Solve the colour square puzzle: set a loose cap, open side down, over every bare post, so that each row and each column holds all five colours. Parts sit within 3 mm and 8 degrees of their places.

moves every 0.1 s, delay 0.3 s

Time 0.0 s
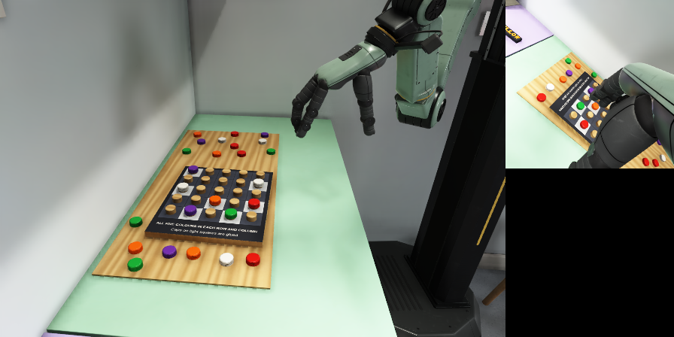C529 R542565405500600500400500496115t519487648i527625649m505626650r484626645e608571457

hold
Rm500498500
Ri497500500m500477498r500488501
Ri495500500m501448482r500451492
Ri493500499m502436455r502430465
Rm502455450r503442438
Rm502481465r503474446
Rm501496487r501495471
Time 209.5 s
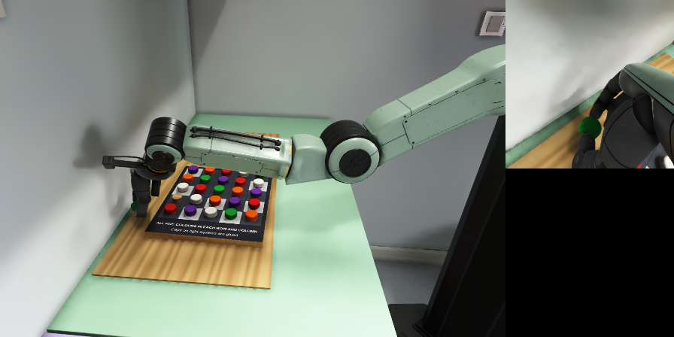C529 R434621413477597492465500594013t522533629i523578631m508553582r487549573e548575395

R525502523500489499500t500502499m500500499r500500499
R521504520500490499500m500500498
R516506515500491500500i501496499r499501498
R509507508500493500500
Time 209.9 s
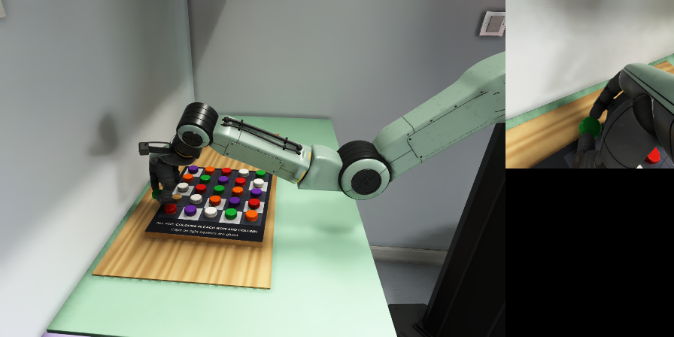C529 R444619422479597489453500588013t522533629i523578631m508553582r487549573e559588401

R504506504500496499500
hold
Rt499500499i500497499r500500501
R500500500m500500501
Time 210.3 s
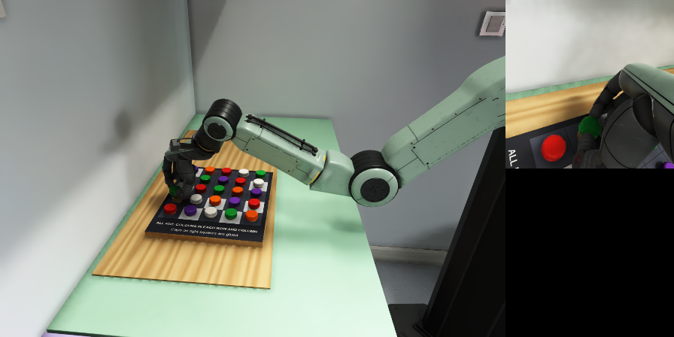C529 R453621430481597486440500580013t523533629i524578631m508553581r486550571e566595406

hold
Rt500501500r500499501
R500501500
R499503501
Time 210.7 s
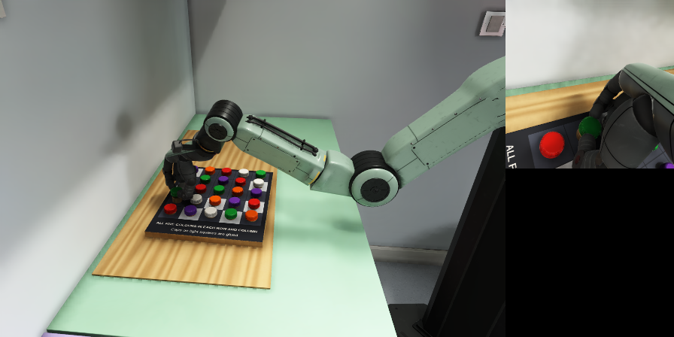C529 R454622430482597486439500579013t522533629i523577631m508553581r486550572e566595406

R500505501
R500505500
R500505500
R500505500
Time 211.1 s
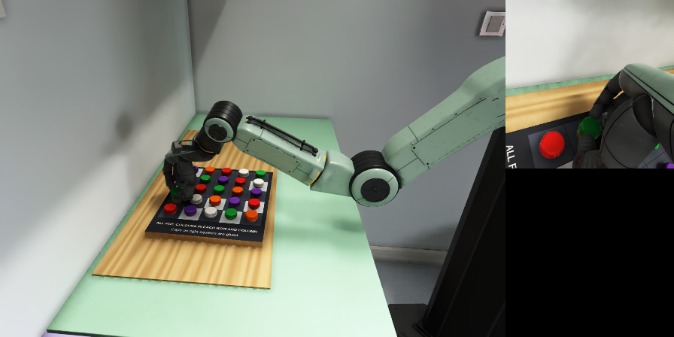C529 R453623430482597486439500579013t522533629i523577631m508553581r486549573e566595406

R500505500
R500505500
hold
hold
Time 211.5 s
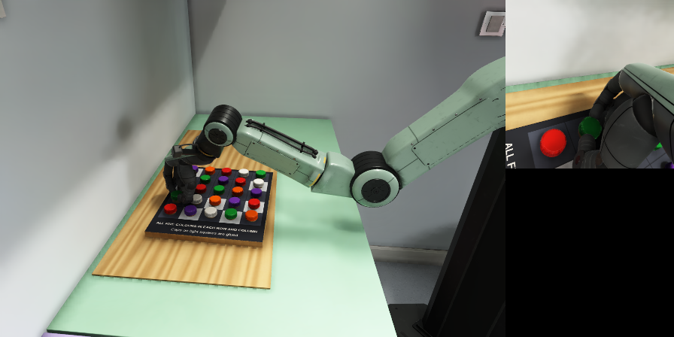C529 R453625430482597486439500579013t522533629i523577631m508553581r486549573e567596406

Rm500500501
Ri500499500
Rt500499500i500500501m500500499
Ri500501500m500500499
